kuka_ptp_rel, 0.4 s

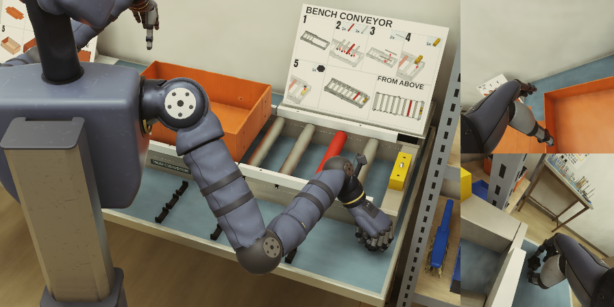R joints -41 25 52 107 8 -91 86, 94 -661 18, 0 0 -100, -53 -85 0, 23, tips 16 21 124, 16 73 125, 6 44 74, -10 40 66, -21 39 59. L joints 73 -7 -51 80 25 -108 55, 587 -85 334, 0 0 -100, -100 0 0, 96, tips 15 12 123, 21 -106 124, 4 -106 125, -13 -107 122, -28 -104 102. Torso joints 761. Base. Camera -959 -361 1132, 78 3 -62, 3 -100 -2

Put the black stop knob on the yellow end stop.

R: PTP_REL {A1 0.02, A2 -0.09, A3 -0.09, A4 -0.10, A5 -0.09, A6 0.17, A7 0.03}
R: GRIP(28.2)
R: SET_thumb({thumb_x -0.3, thumb_y -1.1, thumb_z 0.1})
R: SET_index({index_x -0.4, index_y 0.9, index_z 0.1})
R: SET_middle({middle_x -0.7, middle_y -0.1, middle_z 0.4})
R: SET_little({little_x -0.2, little_y 0.8, little_z 0.5})
